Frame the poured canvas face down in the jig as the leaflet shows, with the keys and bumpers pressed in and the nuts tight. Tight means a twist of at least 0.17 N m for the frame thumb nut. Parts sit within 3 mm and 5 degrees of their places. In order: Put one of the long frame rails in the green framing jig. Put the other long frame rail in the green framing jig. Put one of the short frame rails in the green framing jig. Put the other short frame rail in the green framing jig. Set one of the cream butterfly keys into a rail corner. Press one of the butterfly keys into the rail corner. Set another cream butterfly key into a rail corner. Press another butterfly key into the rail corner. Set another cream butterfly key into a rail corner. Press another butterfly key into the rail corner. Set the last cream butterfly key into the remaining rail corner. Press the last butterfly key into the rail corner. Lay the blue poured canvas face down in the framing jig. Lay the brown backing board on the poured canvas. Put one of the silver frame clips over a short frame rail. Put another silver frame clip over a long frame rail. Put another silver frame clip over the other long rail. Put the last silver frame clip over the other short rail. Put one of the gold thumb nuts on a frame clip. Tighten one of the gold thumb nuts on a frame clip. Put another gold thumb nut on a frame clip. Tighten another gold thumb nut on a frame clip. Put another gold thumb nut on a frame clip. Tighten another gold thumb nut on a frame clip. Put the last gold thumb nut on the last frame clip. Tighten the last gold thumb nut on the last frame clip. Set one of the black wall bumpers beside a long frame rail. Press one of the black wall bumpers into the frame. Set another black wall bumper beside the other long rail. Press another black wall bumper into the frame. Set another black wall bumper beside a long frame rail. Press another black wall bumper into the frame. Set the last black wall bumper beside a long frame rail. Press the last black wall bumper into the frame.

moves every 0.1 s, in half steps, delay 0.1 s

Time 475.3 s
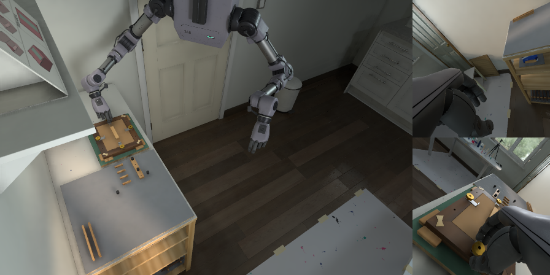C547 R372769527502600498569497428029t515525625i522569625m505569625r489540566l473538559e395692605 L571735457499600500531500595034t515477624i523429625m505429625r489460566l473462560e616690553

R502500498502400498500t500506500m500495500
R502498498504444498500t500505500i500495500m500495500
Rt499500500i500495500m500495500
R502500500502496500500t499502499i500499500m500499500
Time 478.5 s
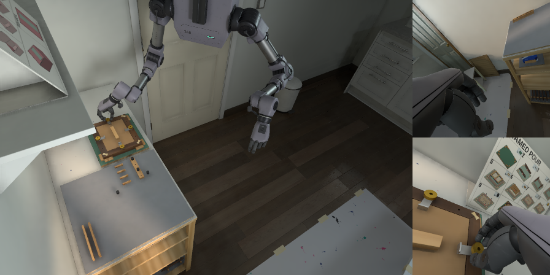C547 R372769526497600500402497482021t516529625i522565625m505565625r488542556l472540552e433710606 L572735457499600500531500595034t515477624i523429625m505429625r489460566l473462560e616690553

R500498502498388500500t499496499i500503500m500503500r500499505l500499504
R498498502498396498500r500499505l500499505
R498498500498400498500r500499505l500499504
R498498500500404498500r500499504l500499503
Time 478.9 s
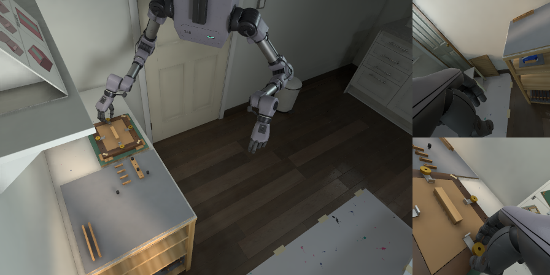C547 R373769527499600498454497411029t515525624i522569625m505569625r489541561l473538556e417701621 L572735457499600500531500595034t515477624i523429625m505429625r489460566l473462560e616690553

R498498500500406498500r500499503l500500502
R496498500500408498500r500500502
R498498500500402498500l500500501
R498498498500398498500
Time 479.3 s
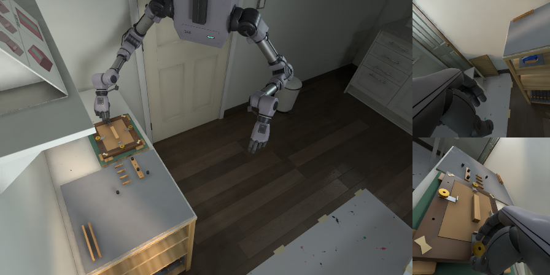C547 R372769527500600498522498402029t515525624i522569625m505569625r489540566l473538559e400692618 L571735457499600500531500595034t515477624i523429625m505429625r489460566l473462560e616690553

R500498498500392496500
R500500498500390496500t500502500i500497500m500497500
R500502496500388498500t500504500i500495500m500495500
R500502496502406498500i500495500m500495500
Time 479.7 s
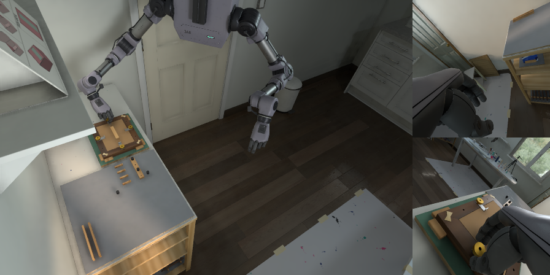C547 R372770527502600498584497446028t515525624i522568625m505569625r489540566l473538559e395694597 L571735457499600500531500595034t515477624i523429625m505429625r489460566l473462560e616690553

R502498498504448498500t500504500i499495500m500495500
Rt500501500i499495500m500495500
R500500502502496500500t500499500i500499500m500495500
R500500500t500502499i500498499m500499499
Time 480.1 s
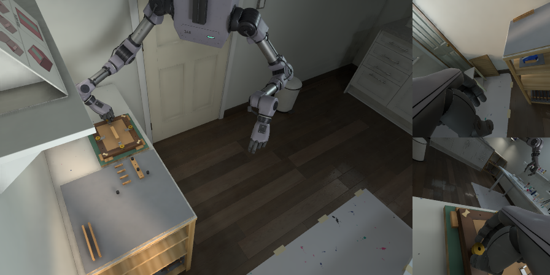C547 R372770527503600500599497486020t515528624i522563626m505562626r489540566l473538559e397695581 L571735457499600500531500595034t515477624i523429625m505429625r489460566l473462560e616690553

Rt501507499i500496499m500498499r500500499l500500499
R498500500500518500500t501510498i500495498m500497498r500500497l500500497
R498500500500560500500i500495499
R498502502500596500500t501509498i500494499m500496499r500500497l500500498
